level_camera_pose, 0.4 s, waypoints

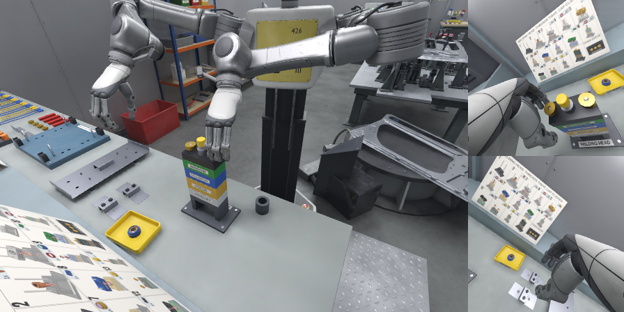R -328 276 588, 0 100 0, -54 0 -84, 46, tips 13 19 134, 25 82 135, 6 82 135, -11 82 131. L -47 318 491, 0 100 0, 21 0 98, 57, tips 13 -14 134, 25 -88 135, 7 -88 135, -11 -88 132. Base. Camera 570, -2 57 82, 100 4 0
R418569397500600500446500416046t500500500i500500500m500500500r500500500 L488579373500600500521500598057t500500500i500500500m500500500r500500500 B500500500

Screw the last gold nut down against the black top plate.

R419569397500600500447500416046 L482579377500600500521500598058
